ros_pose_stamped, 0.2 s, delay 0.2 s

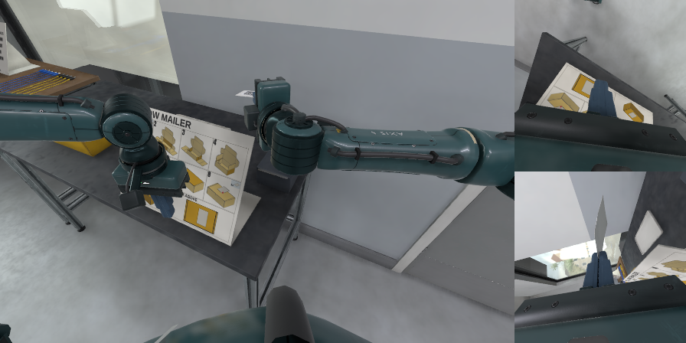R 552 48 366, 94 32 -14, -13 -5 -99, 0. L 382 219 196, 0 0 -100, 1 100 0, 0. Base. Head 6 43. Camera 112 8 575, 73 7 -68, 10 -100 0
right_pose: {position: {x: 0.5517, y: 0.0484, z: 0.3658}, orientation: {x: -0.616, y: 0.438, z: -0.383, w: 0.532}}
right_gripper: {position: 0.0001}
left_pose: {position: {x: 0.3817, y: 0.2191, z: 0.1958}, orientation: {x: 0.003, y: 1.000, z: -0.001, w: 0.002}}
left_gripper: {position: 0.0000}
base: {forward: 0.0000, left: 0.0000, turn_left: 0.000}
head: {pan: 0.100, tilt: 0.751}

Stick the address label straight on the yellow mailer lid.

right_pose: {position: {x: 0.5514, y: 0.0489, z: 0.3660}, orientation: {x: -0.616, y: 0.437, z: -0.384, w: 0.531}}
right_gripper: {position: 0.0000}
left_pose: {position: {x: 0.3815, y: 0.2196, z: 0.1958}, orientation: {x: 0.003, y: 1.000, z: -0.001, w: 0.003}}
left_gripper: {position: 0.0004}
base: {forward: 0.0064, left: 0.0366, turn_left: -0.012}
head: {pan: 0.098, tilt: 0.751}
